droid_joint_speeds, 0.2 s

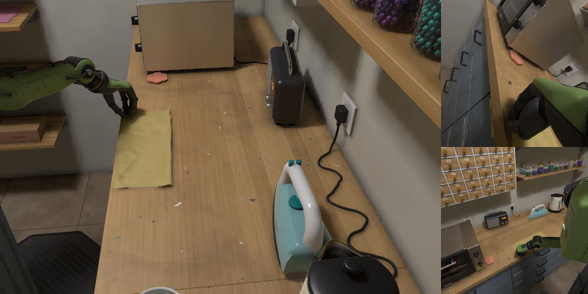R joints -27 8 112 -43 -5, 341 -212 16, 9 -17 -98, 99 14 6, 2, tips 15 40 123, 21 56 125, 4 58 124, -12 54 122. Torso joints 930. Camera -328 -1134 692, 63 51 -59, 63 -78 0

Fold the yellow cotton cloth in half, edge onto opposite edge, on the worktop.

[0.09, -0.01, 0.09, -0.36, 0.22, 1.00, 0.000, 0.000, 0.000, 0.000, 0.000, 0.000, 0.000, 0.000, 0.000, 0.000, 0.000, 0.000, 0.000]
